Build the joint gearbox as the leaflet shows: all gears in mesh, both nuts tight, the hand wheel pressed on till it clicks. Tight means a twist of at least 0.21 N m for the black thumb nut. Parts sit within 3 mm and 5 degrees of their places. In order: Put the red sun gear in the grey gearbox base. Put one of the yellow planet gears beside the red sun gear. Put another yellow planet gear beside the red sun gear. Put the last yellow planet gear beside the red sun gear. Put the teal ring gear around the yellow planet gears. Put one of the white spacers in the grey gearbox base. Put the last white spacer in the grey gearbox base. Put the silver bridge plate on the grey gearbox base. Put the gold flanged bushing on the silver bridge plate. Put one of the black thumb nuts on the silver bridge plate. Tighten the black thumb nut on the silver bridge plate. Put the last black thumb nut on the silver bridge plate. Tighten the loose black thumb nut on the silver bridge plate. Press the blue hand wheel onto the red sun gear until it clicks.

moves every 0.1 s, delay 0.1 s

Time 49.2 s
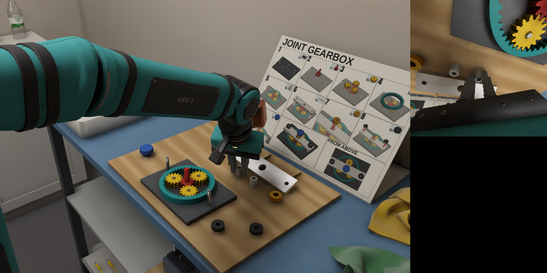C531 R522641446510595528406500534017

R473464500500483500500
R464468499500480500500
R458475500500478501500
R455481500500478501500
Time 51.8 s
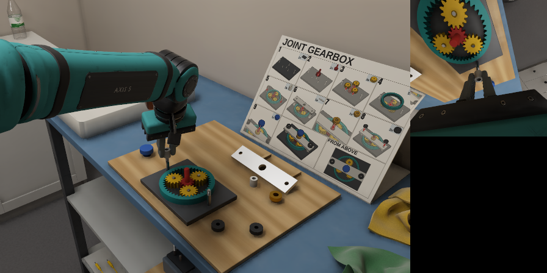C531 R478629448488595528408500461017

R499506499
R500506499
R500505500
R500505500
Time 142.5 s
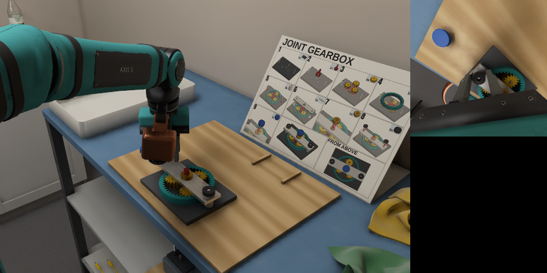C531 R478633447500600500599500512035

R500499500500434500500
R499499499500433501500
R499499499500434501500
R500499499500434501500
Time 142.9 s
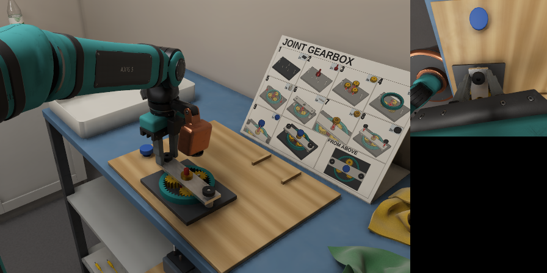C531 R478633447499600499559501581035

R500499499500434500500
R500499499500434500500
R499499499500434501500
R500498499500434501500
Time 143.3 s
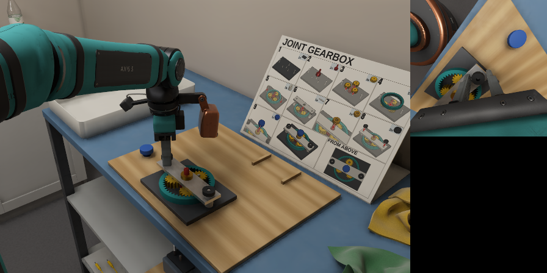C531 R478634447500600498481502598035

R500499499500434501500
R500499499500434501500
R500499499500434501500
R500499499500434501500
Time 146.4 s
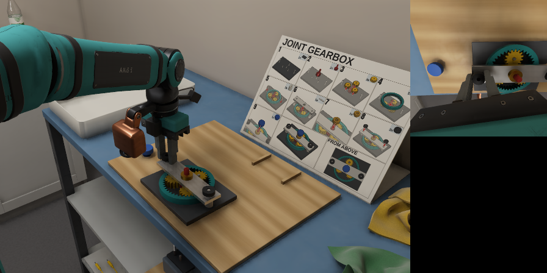C531 R478634447500600500573500432026

R499498500500564500500
R499498500500567500500
R499498500500567500500
R499498500501567500500
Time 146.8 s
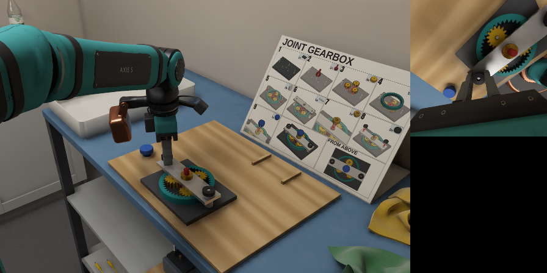C531 R478634447500600499504499400026

R499498500501566500500
R499498500501567500500
R499498500501567500500
R499498501501567499500
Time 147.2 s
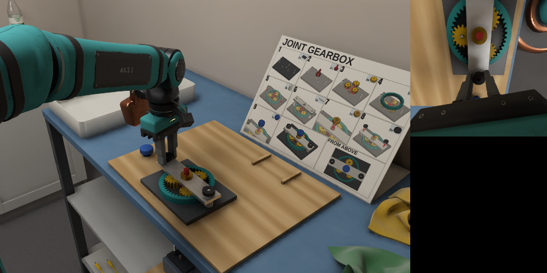C531 R478634447500600499430499429026

R499498501501566499500
R499498501501566499500
R499498500501567500504
R499498500501567500500
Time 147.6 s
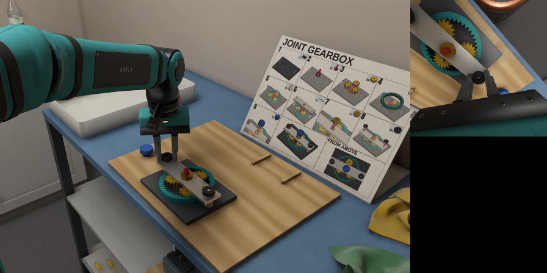C531 R478634447500600499400500502026

R499498500501567500500
R499498500501567499500
R499498500500567499500
R499498500500567500500
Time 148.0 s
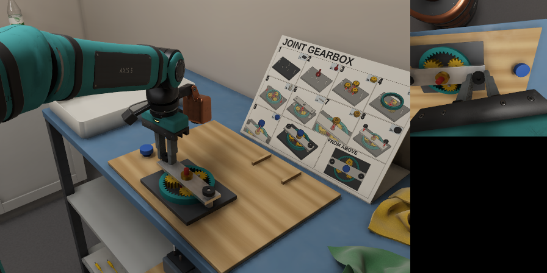C531 R478634447500600500434500575026

R499498500500566500500
R499498500501566500500
R499498500501566500500
R499498500500567500500
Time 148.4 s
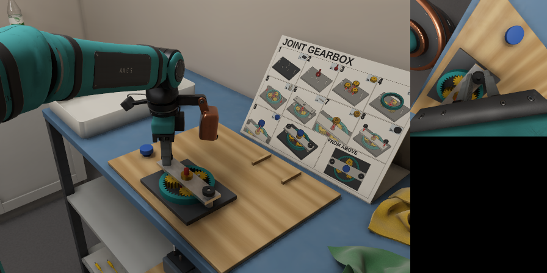C531 R478634447500600500510500600026

R499498500500567500500
R499498500500567500500
R499498500500567500500
R499498500500567500500
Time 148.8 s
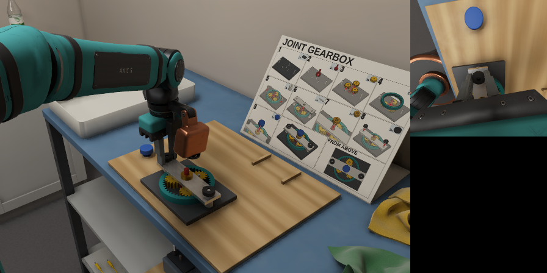C531 R478634447500600500580500560026

R499498500500566500500
R499498500500552500500
R500498500500530500500
hold
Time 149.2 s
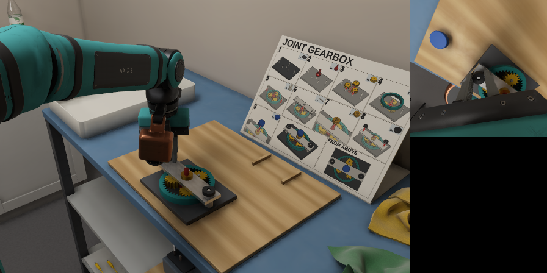C531 R478634447500600499600500492026

hold
hold
R499498500500501499514
R499498500500501499510
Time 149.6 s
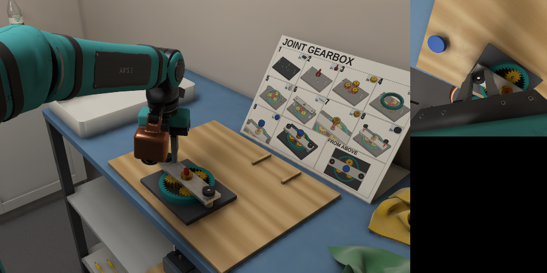C531 R478634447500600499599500487026

hold
R500498500501500500500
hold
R500499499500485500500
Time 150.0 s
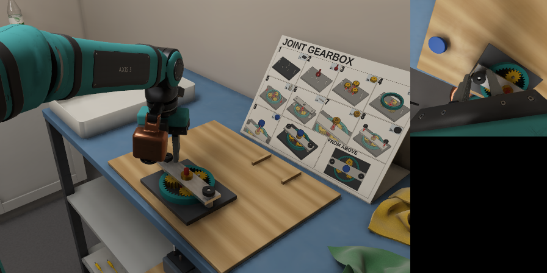C531 R478633448501600500599499487036

R500499499500463500500
R500499499500445501500
R500499499500437501500
R500499499500434500500
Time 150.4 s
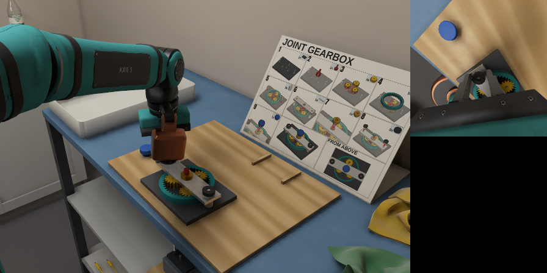C531 R478633448500600500595500532036

R499499499500434500500
R499499499500434500500
R499499499500434500500
R500499499500434500500
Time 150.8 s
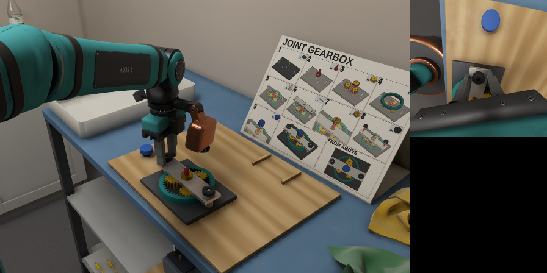C531 R478633448500600500541501591036

R500499499500434500500
R500499499501434501500
R500499499501434501500
R500498499500434501500
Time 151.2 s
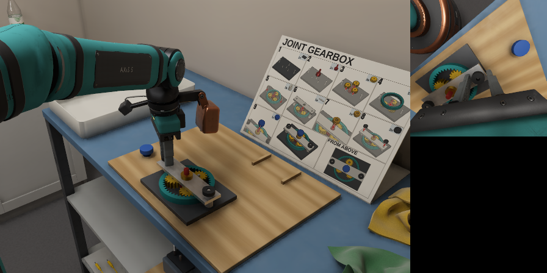C531 R478634448499600499461500592036

R500498499500434500500
R499499499500434500500
R499499499501434501500
R500499499500434501500
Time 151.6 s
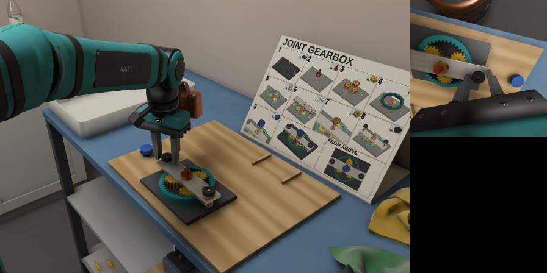C531 R478633447500600499406500534036

R500499499500434501500
R500499499500434501500
R500499499500434501500
R500499499500434501500
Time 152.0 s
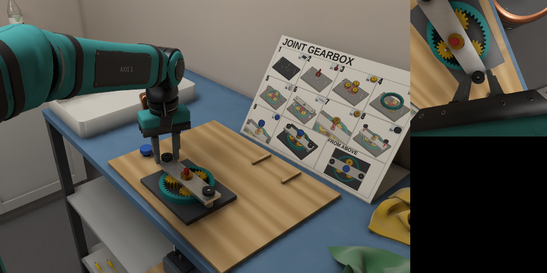C531 R478633447500600499411499454036

R500499499500434500500
R500499499500434500500
R500499499500434501500
R500499500500434501500
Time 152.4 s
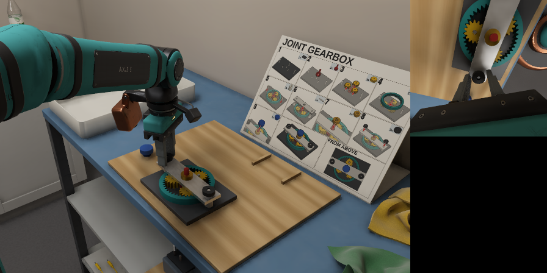C531 R478633447501600499473499404036

R500499500500434501500
R500499499500434500500
R500499499500434500500
R500499499500448500500
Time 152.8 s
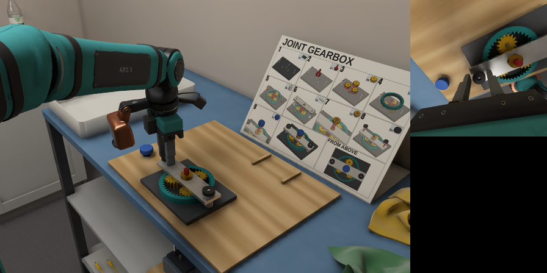C531 R478634448501600500552499415036

R500499499499470500500
hold
hold
hold
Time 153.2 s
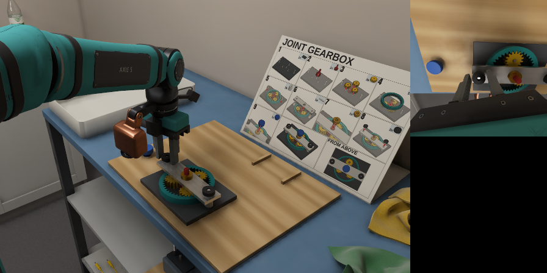C531 R478634447501600499580499440036

R500498499501501500486
hold
hold
R499499499500500500500
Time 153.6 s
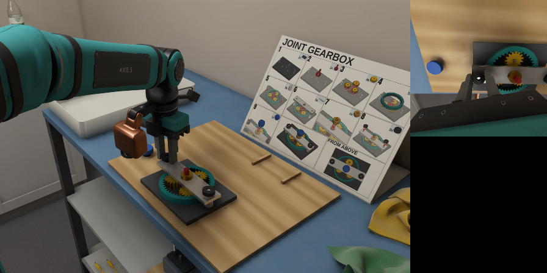C531 R478634447501600500579499439027

hold
R499499499500514500492
R499499499500536500500
R499499499500555500500
R499498499501564499500
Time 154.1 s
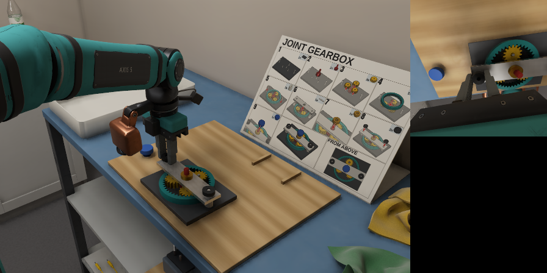C531 R478634447501600499561499421027

R499498500501567499500
R499498500501567499500
R499498500501567500500
R499498500501567499500
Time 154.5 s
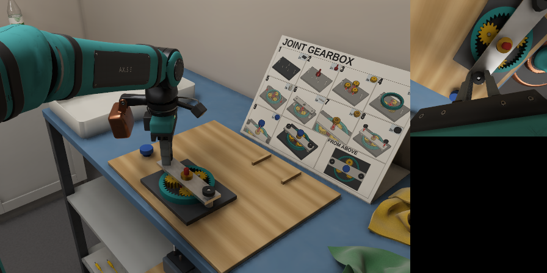C531 R478634447501600499485499401027

R499498500501567499500
R499498500501567499500
R499498500501567499500
R499498500502567499500
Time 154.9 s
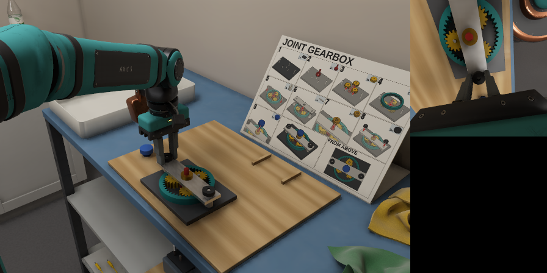C531 R478634447501600498417500444027

R499498500502567498500
R500498500501566498500
R500498500501566499500
R500498500501567499500
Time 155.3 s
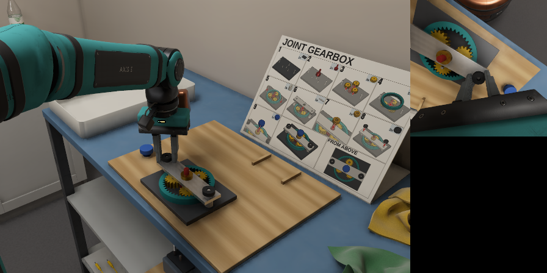C531 R478634447500600498403501523027

R500498500501567498500
R500498500500567498500
R500498500500566498500
R500498500500566499500
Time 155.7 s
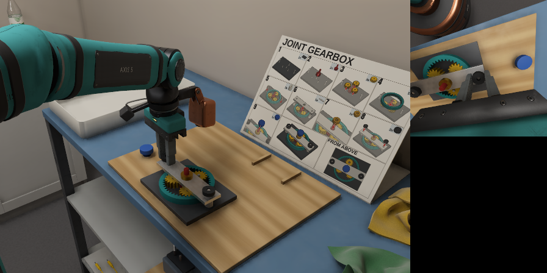C531 R478634447500600498451501587027

R500498500500567499500
R500498500500567499500
R500498500500567499500
R500498500500566499500
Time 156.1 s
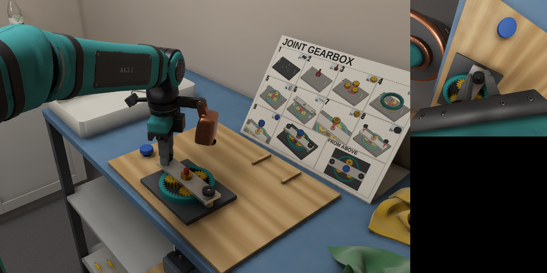C531 R478634447500600499531501595027

R500498500500566499500
R500498500500566499500
R500498500500567499500
R500498500501566499500
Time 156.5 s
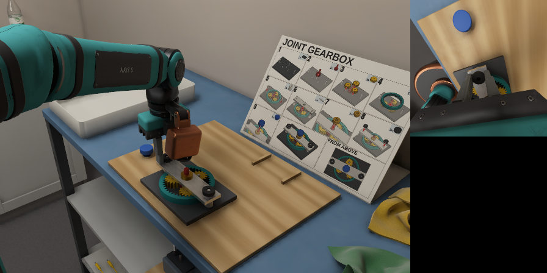C531 R478634447500600499590500543027

R500498500501552499500
R500498500501530499500
hold
hold
